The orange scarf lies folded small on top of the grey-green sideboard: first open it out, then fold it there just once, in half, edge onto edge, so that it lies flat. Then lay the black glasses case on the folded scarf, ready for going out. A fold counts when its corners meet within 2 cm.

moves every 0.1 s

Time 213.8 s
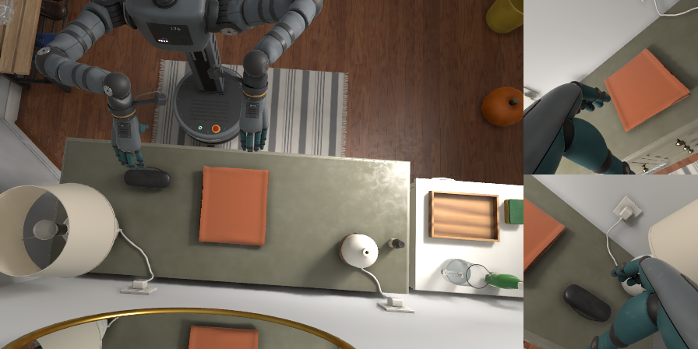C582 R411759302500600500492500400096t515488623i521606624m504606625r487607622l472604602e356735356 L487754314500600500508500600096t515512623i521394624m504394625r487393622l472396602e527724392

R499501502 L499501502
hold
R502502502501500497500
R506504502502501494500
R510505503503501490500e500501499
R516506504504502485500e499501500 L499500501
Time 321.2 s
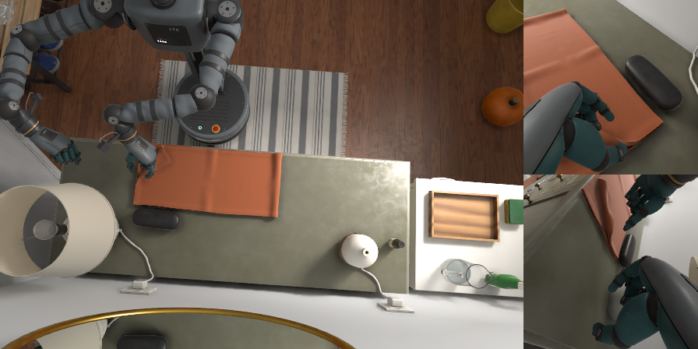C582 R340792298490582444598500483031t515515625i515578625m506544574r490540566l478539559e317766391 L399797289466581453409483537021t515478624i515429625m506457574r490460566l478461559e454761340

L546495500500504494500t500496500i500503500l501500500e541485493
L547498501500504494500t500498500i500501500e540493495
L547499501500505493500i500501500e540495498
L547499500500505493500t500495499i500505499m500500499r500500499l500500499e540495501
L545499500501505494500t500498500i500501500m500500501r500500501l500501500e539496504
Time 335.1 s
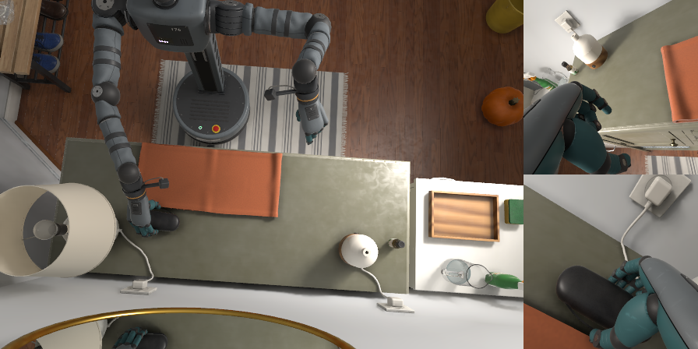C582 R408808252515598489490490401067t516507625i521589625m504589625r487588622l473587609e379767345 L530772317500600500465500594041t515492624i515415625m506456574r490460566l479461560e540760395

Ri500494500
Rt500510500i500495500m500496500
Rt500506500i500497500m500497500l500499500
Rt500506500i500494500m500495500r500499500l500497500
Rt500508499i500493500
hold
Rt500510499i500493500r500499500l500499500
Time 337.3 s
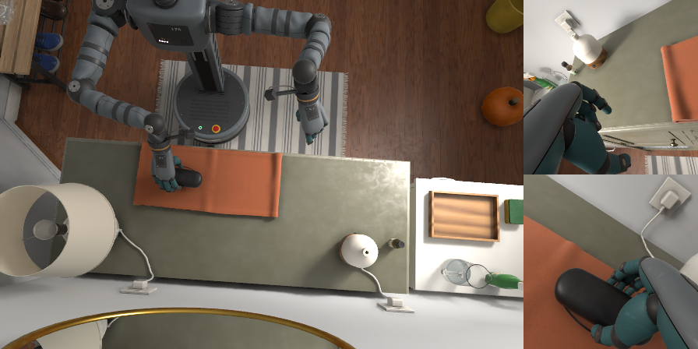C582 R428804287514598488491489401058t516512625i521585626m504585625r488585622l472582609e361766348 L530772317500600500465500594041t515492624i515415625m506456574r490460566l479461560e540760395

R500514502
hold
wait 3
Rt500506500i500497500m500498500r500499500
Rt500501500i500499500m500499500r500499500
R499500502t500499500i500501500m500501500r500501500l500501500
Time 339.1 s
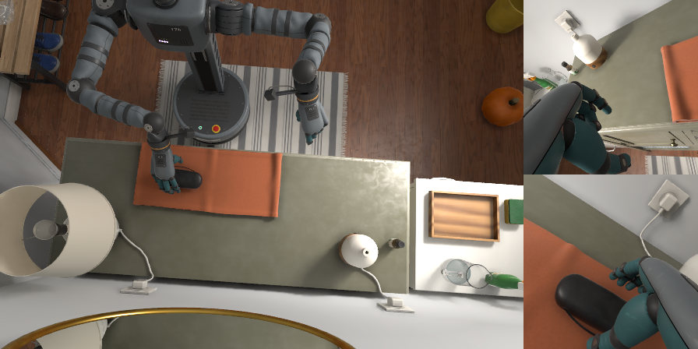C582 R428799287515598488491489401087t515497625i521600626m504598625r487599622l472596607e362764347 L530772317500600500465500594041t515492624i515415625m506456574r490460566l479461560e540760395

R492463508501500501500t500496500i500503499m500504500r500504500l500505497
R482467518502500502500t500494499i500505499m500505500r500505500l499507497e488478505
R473476528503500503500l499505497e478482509
R467483533503500504500t500497499i500501500m500502500r500502500l499505497e473488512
R465487534503500504500m500502500r500502500e475489513
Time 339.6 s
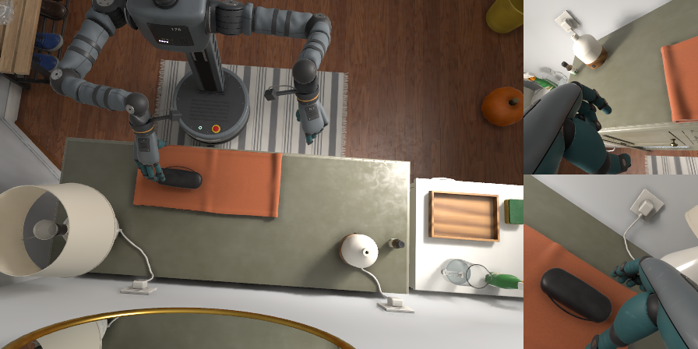C582 R417783298510599491492492401096t515490624i521605624m504604625r487605622l473600605e352755351 L530772317500600500465500594041t515492624i515415625m506456574r490460566l479461560e540760395

R466488535504500504500i499500500
R466488535504500505500t500499500i500501500l499504498
R467489533504500505500t500499500m500501500
R470490531504500504500
R474492526504500503500t500499500r500501500l500502499
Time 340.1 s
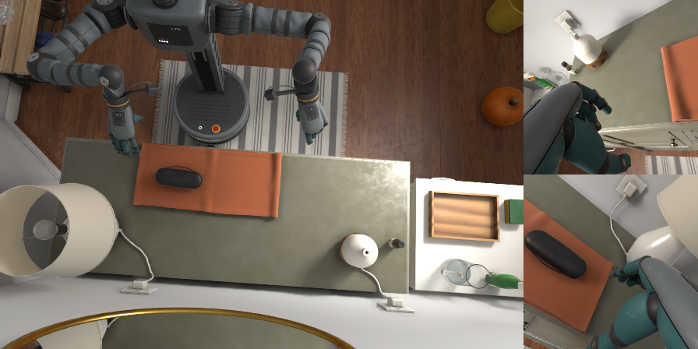C582 R400776316503600498492498400096t515488623i521604625m504606625r487606622l472604603e339751361 L530772317500600500465500594041t515492624i515415625m506456574r490460566l479461560e540760395

R480494520503500503500
R489498511
R496500504
hold
R499501501
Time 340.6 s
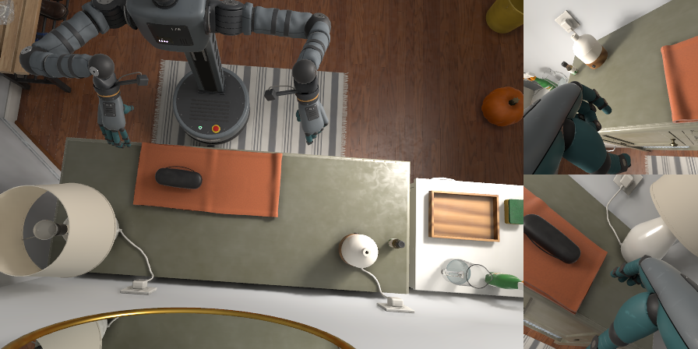C582 R394774321500600500492500400096t515487623i521604625m504606625r487607622l472605602e335751364 L530772317500600500465500594041t515492624i515415625m506456574r490460566l479461560e540760395

hold
hold
R499502501
R499502500
hold
hold
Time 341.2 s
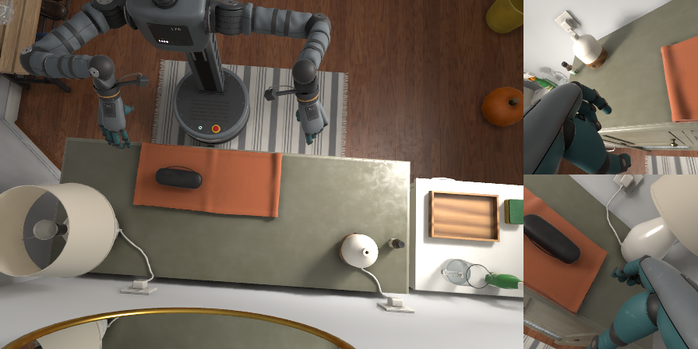C582 R394775321500600500492500400096t515488623i521604625m504606625r487607622l472605602e335751364 L530772317500600500465500594041t515492624i515415625m506456574r490460566l479461560e540760395

hold
hold
hold
hold
hold
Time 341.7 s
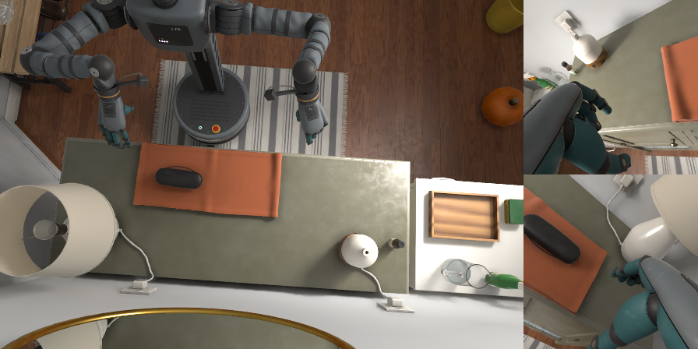C582 R394775321500600500492500400096t515488623i521604625m504606625r487607622l472605602e335751364 L530772317500600500465500594041t515492624i515415625m506456574r490460566l479461560e540760395

hold
hold
hold
hold
hold
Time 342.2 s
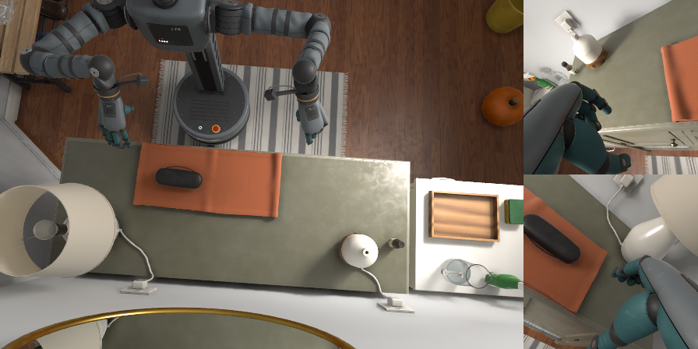C582 R394775321500600500492500400096t515488623i521604625m504606625r487607622l472605602e335751364 L530772317500600500465500594041t515492624i515415625m506456574r490460566l479461560e540760395

done
